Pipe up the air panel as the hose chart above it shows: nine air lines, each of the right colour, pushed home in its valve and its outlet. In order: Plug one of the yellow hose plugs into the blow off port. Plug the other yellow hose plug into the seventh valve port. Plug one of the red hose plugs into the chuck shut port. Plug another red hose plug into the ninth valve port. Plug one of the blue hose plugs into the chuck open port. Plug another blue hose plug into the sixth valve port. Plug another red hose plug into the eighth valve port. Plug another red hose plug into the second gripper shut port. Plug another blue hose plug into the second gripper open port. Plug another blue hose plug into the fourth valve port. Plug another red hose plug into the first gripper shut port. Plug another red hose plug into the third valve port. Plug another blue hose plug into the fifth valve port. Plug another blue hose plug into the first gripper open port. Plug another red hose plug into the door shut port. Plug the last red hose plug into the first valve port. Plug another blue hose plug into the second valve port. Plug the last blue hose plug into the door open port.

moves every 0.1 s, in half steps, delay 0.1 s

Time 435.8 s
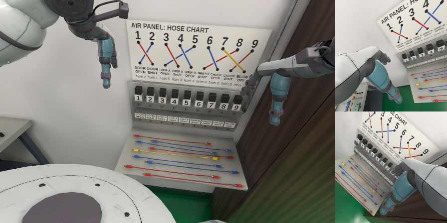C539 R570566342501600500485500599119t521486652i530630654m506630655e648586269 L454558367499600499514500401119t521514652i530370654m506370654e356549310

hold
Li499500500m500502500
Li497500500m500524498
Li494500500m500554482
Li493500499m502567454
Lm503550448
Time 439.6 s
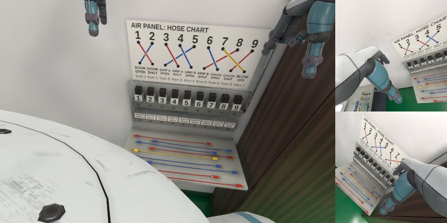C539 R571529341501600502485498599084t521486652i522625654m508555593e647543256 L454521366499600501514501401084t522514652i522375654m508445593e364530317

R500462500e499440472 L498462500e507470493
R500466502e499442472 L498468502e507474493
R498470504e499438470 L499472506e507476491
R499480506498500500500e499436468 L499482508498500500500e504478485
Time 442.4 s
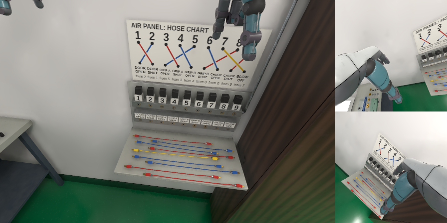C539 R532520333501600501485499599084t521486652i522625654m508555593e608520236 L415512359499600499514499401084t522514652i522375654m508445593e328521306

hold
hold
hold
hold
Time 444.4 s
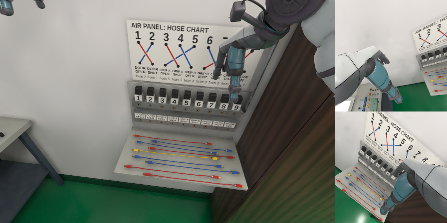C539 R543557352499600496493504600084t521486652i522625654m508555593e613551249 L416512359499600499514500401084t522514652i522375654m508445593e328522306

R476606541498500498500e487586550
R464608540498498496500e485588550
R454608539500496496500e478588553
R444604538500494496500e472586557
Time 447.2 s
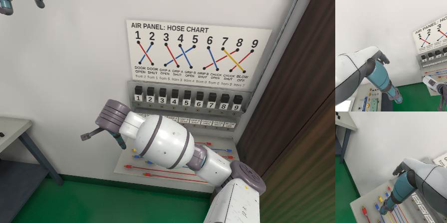C539 R451629368510598517456489589084t521486652i522625654m508555593e560621307 L416512359499600499514500401084t522514652i522375654m508445593e328521306

hold
hold
Rt500501500i499499500 L496514500500498500500t500499500i499501500e487492487
Rt500504501i499495500 L492534501500496502500t500496501i499505500e471488475
Rt500507501i500492500 L484560500500494502500t500493501i500508500e455480459
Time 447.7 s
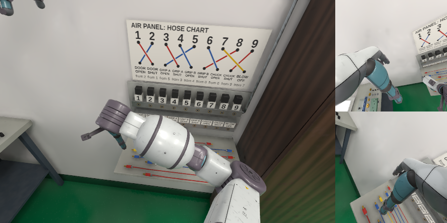C539 R451629368510598516456489589083t521487652i522625654m508555593e560621307 L416513359499600499514500401083t522514652i522375654m508445593e327521305

Rt500510501i500493499 L478582500500492502500t500490501i500507499e446478448
Rt500511501i500494499 L474596501502490504500t500489501i500506499e445470440
R498498500t500511500i500494499 L472604501502490504500t500489500i500506499e452476445
Rt500511500i500492500 L472610501500490502500t500489500i500508500e460502464
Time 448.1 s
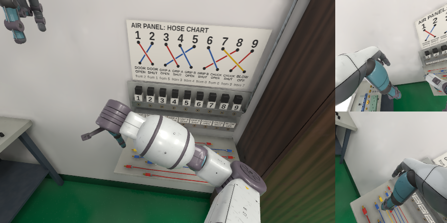C539 R451629368510598517456489589067t522497653i522614655m508555593e561621307 L412529359496600500520501402067t522503653i522386655m508445593e318516296

Rt500511500i500490496 L472610503500488502500t500489500i500510496e466528484
Rt500509498i501489491 L472608503500488504500t500491498i501511491
Rt501510491i502490485 L472608503500488504500t500490491i502511485
Rt502511485i503491484 L472608503500490504500t502489485i503509484
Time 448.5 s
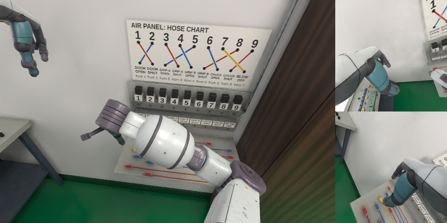C539 R451629368510598517456489589048t522510653i522601651m508555593e560621307 L406551360494600500527502404048t522490653i522399651m508445593e311519291

Rt502510482i502491489 L472608501502490504500t502490482i502509489e480544498
Ri501490495 L474608501502488504500i502509495e484542500
Rt500507494i501490499 L474608501500488504500t500494493i501510499e486546504
Rt500508498i501495500 L474610501500488504500t500492498i501505500e489548505
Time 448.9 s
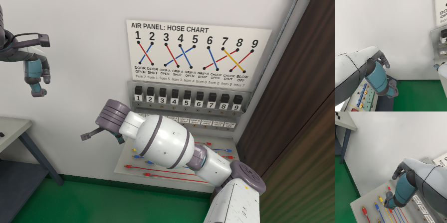C539 R451629368510598517456489589029t524523635i525589635m508555593e560621307 L400574360491600501535504406029t524477635i525411635m508445593e307529291

Rt500510499i501496500 L472612503501490506500t500490499i500505500e489550505
Ri500498500 L472606503501490506500t500492500e492548505
Rt500502500 L472608503500488504500t500498500i500502500e492550505
Rt500501500 L474610501502488504500t500499500e492550505
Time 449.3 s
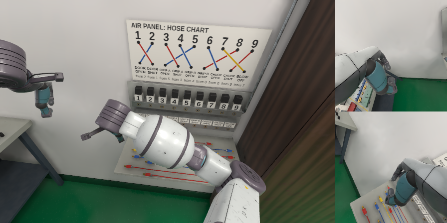C539 R451629368510598517456489589016t524533633i526582635m508555593e560621307 L394596361488599500542505409015t524467633i526418635m508445593e305539292

Rt500501500 L474610501502490504500t500499500e497552506
Rt500500499i500497499 L472608501501490506500t501500500i500502500m500500499e499552506
Rt501506498i501492497m500500497 L472608501501488506500t501495498i501507498m500500497e499552506
Rt500500501i500499500m500500501 L472608501502488504500t500499500i500501500m501500500e501554506
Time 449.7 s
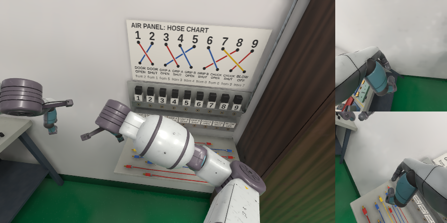C539 R451629368510598517456489589014t524534633i526581635m508554593e560622307 L388618361485599499549507413013t524466633i526419635m508445593e304550294

Rt500505499i500497499m500500499 L472608501502488504500i500498500m500500501e503554506
Rt500499501i499505502m500500502 L472604501502490504500e505552506
L476592503502492504500e507546505
L482574500500494504500e507538505
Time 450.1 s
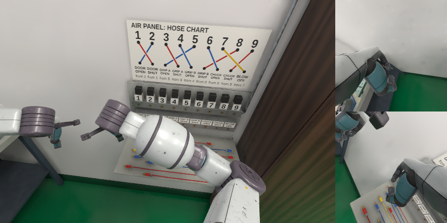C539 R451629368510598517456489589008t524538632i526578634m508554592e560621307 L383640361482598499556509417012t524465633i526419635m508445593e304561295

L490546501500494502500e504524504
L496522500
hold
hold
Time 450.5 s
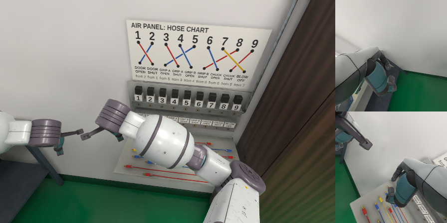C539 R451629368510598517456489589012t524536633i526581635m508554593e560621307 L380652361481598498559510420012t524465633i526419635m508445593e305567296

hold
hold
hold
Le495524492
Le490550485
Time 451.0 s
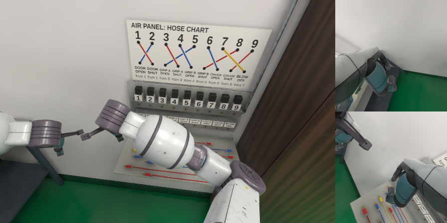C539 R451629368510598516456489589012t524536633i526581635m508554593e560622307 L380652361481598498559510420012t524465633i526419635m508445593e305567295

Le490564481
Le492564481
Le494562481
Le498562480
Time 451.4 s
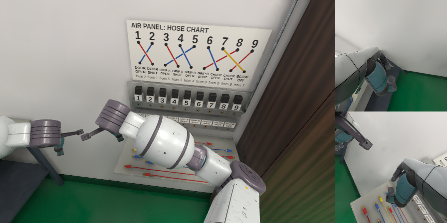C539 R451629368510598516456489589012t524536633i526581635m508554593e560622307 L380651361481598498559510420012t524465633i526419635m508445593e303578292

Le500562480
Le502560482
Le504560481
Le506560481
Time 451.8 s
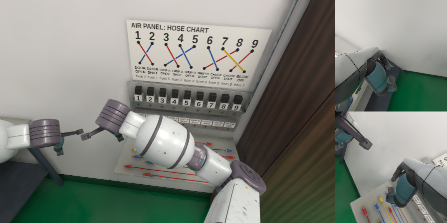C539 R451629368510598516456489589012t524536633i526581635m508554593e560621307 L380651361481598498559510420012t524465633i526419635m508445593e303590288

L500500500e508560481
Le510560481
Le512560481
Le516558480
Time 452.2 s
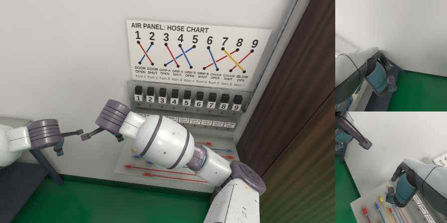C539 R451629368510598516456490589012t524536633i526581635m508554593e560622307 L380652361481598498559510420012t524465633i526419635m508445593e305603284

Le518560480
L498502500e520558480
Le522558479
Le520548484
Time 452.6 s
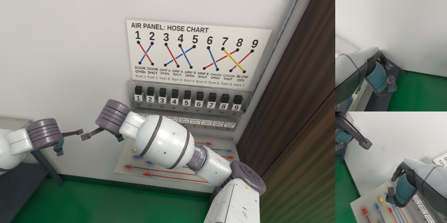C539 R451629368510598516456489589012t524536633i526581635m508554593e560622307 L380651361481598498559510420012t524465633i526419635m508445593e308614280

hold
hold
hold
hold
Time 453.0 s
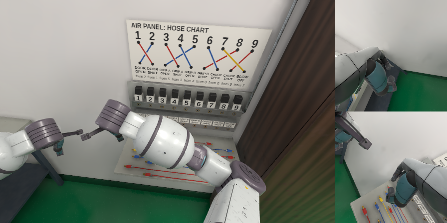C539 R451629368510598517456489589012t524536633i526581635m508554593e560621307 L380651361481598499559510420012t524465633i526419635m508445593e311621278

hold
B500499499
B499500492
B498500481
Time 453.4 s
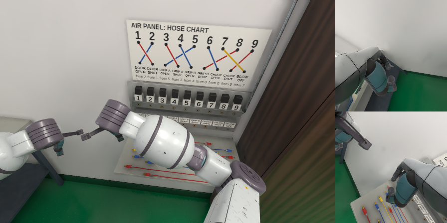C539 R451629368510598516456489589012t524536633i526581635m508554593e560622307 L380652361481598499559510420012t524465633i526419635m508445593e311621278

B496500467
B494500454
B492501442
B492501433
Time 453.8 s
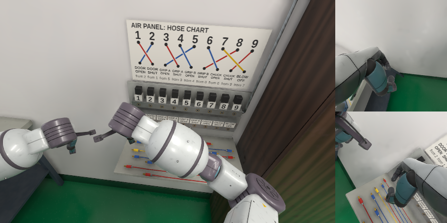C539 R467629365512598515466490593012t524536633i526581635m508554593e568621296 L396652366481598500550510414012t524465633i526419635m508445593e317620288

B491501427
B491501422
B490501420
B490501420
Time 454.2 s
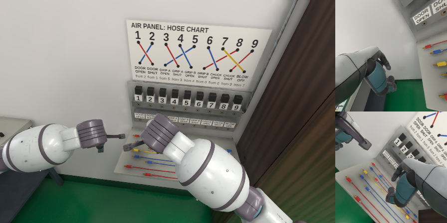C539 R499629353514598512486489598012t524536633i526581635m508554593e583622265 L430652369481598504531510405012t524465633i526419635m508445593e335620308

B490501423
B491501429
B492501436
B494501446
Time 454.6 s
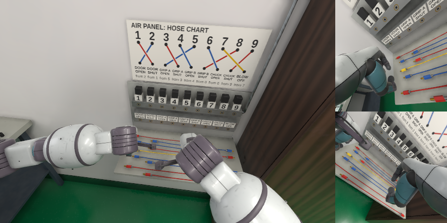C539 R528629333517598509508489599012t524536633i526581635m508554593e591622229 L464651364483598508510510401012t524465633i526419635m508445593e359620326

B495501457
B496500470
B498500483
hold
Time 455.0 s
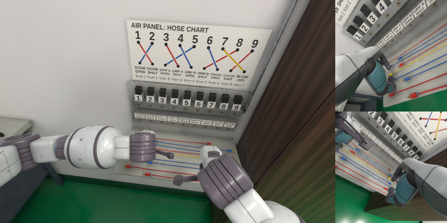C539 R541629321518598507519489598012t524536633i526581635m508554593e592622208 L481652359484598510498510401012t524465633i526419635m508445593e375620334

hold
L498502502500500500500
hold
hold
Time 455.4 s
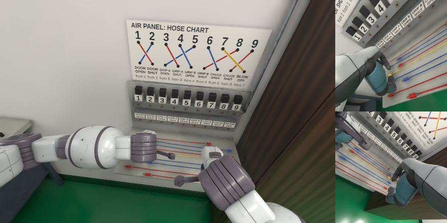C539 R542629321518598507519489598012t524536633i526581635m508554593e592622206 L481652359484598510498510401012t524465633i526419635m508445593e376620334

hold
R507508507 L489508505
R514520521 L475518513
R526536537 L454530523
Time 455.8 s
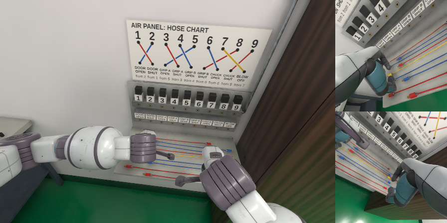C539 R543630322518598507519489598012t524536633i526581635m508554593e592622206 L480653359484598511498510401012t524465633i526419635m508445593e375620334

R538548552 L441540533
R547558561 L430550540e421488480
R549562565 L428554542e423484480
R552564567 L441552545e438488481
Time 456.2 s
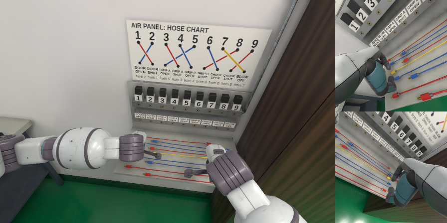C539 R551640333518598506519490598012t524536633i526581635m508554593e590624207 L468661366483598510498510401012t524465633i526419635m508445593e363620331

R554566567502500498500 L458548541e460494484
R554566567 L480536534
R552564567 L492526523
R552564567 L499514512
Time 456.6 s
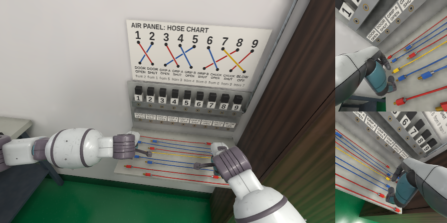C539 R562653346518598506519491598012t524536633i526581635m508554593e587627211 L460670374484598510498510401012t524465633i526419635m508445593e353618328

R548564567e483506532
R541560562
R530552557
R517542540502498498500
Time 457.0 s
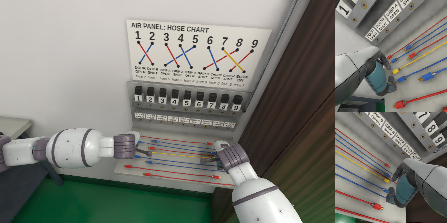C539 R571666359518598506519491598012t524536633i526581635m508554593e584628218 L460671375484598510498510401012t524465633i526419635m508445593e353618328

R507528527
R504512514
hold
R498500500
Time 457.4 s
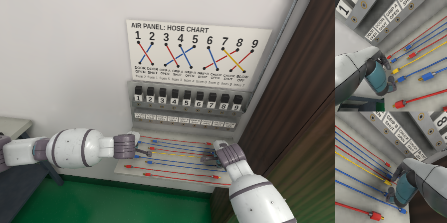C539 R573671364519598506518490598012t524536633i526581635m508554593e581629223 L460671375484598510498510401012t524465633i526419635m508445593e353618328

hold
hold
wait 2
R498500502
hold
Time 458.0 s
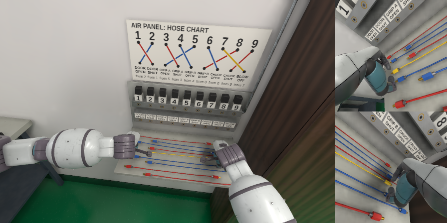C539 R573671364519598507518490598012t524536633i526581635m508554593e581630223 L460671375484598510498510401012t524465633i526419635m508445593e353618328

hold
hold
hold
Le505522487
Le507546473
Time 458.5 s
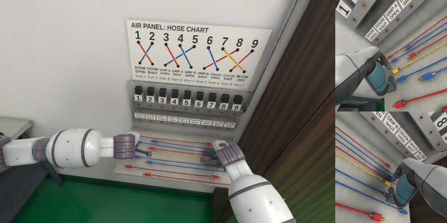C539 R572671365519598507518490598012t524536633i526581635m508554593e580630223 L460671375484598511498510401012t524465633i526419635m508445593e353618328

Le510560465
Le512560462
Le516560460
Le519560458
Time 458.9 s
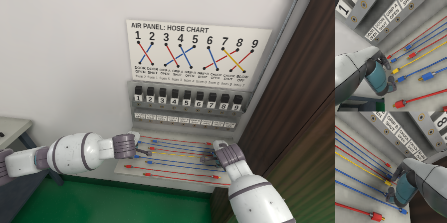C539 R572671365519598507518490598012t524536633i526581635m508554593e581630223 L460671375484598510498510400012t524465633i526419635m508445593e354629321

Le521560457
Le525560455
Le529560453
Le531558452
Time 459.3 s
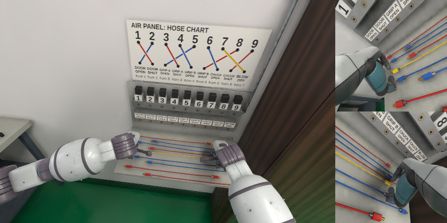C539 R572671365519598507518490598012t524536633i526581635m508554593e581630223 L460671375484598510498510400012t524465633i526419635m508445593e358641312

Le535556450
Le528542463
L500500500
L500502500
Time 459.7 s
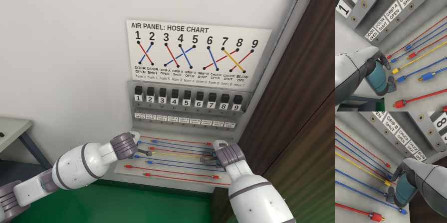C539 R572671365519598507518490598012t524536633i526581635m508554593e581630223 L460671375484598510498510400012t524465633i526419635m508445593e364652303

R500500500
hold
hold
R498504504502504502500t500504500i501496500 L505504506494498501500t500497500i500503500
R495508511506506501500t500502499i500498499 L511508511488498501500t500498500i500502500
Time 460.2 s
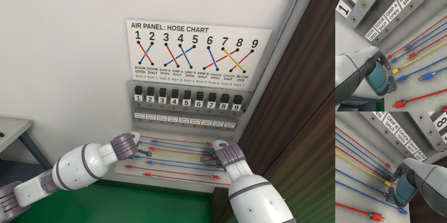C539 R572671365519598507518490598012t524536633i526581635m508554593e581630223 L460671375484598510498510401012t524465633i526419635m508445593e365652303

R490514517510510501500t501510496i502491496m500500497 L518514518478498502500t501490497i501509497m500500497
R488518521512514499500t500501500i500498500m500499500 L522518522474498503500t500499500i500502500m501500500
R490520519510512499500t500502499i500496499m500500499 L518522520476498503500t500499499i500502499m501500500
R493520513506508499500t501509497i502490496m500500498 L513522513484500502500t501492497i502509497m500500498
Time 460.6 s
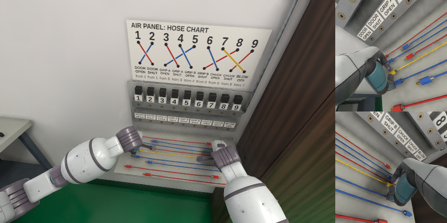C539 R571673368519598511525484595002t525542631i527575633m508554591e577634224 L463674377482598497500497400003t525458632i527425633m508445591e372652306

R498518500500504500500t500499501i500501501m500501501 L505518508t500501501i500500501m499500501
R495514494494500501500t500503500i500497500m500500499 L502514504502500500500t500497500i500503500m499500500
R497514490486500502500t499494504i498506504m500500502 L498512504t499504503i498494503m500500502
R499510488482500502500i499504502 L501508508504500500500
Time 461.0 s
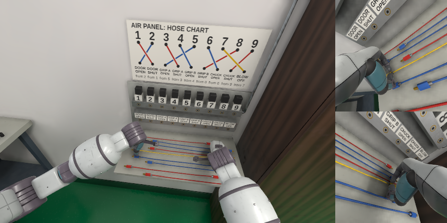C539 R570677369519598511529484594000t525544631i527573634m508554592e575636225 L465678379481598491500490400001t525458632i527427634m508446592e376652307

R501510488484500502500t499495502i499505502 L501506508504500500500t500503501
R501512490486500502500t500498500m500500501 L501506506504500500500t500502501
Rt500500499
Li499497501
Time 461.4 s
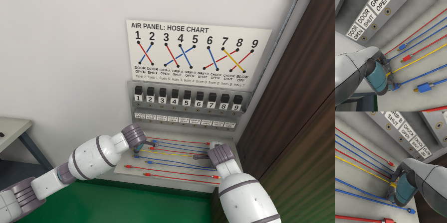C539 R569677366518598503529492596007t524539634i526578635m508554593e575634227 L465678380482598493500493400005t524460633i527425634m509445593e376652307

hold
Ri500500501 Li500498501
hold
Rt500498500i499503501 Lt501498500i500500501
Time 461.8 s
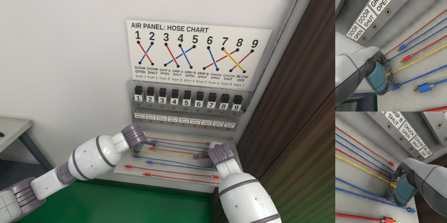C539 R569677366518598502529493596006t524540633i526578635m508554593e575634227 L465678380482598493500493400006t524461634i526424635m509445593e376653307

R504510502t500496500i499505501 L500508502t500494500i500504501
R502506502496500500500i499506501
R502496500 L500508502i500504501
R502486500498500500500e508488501 Lt500501500i500500501
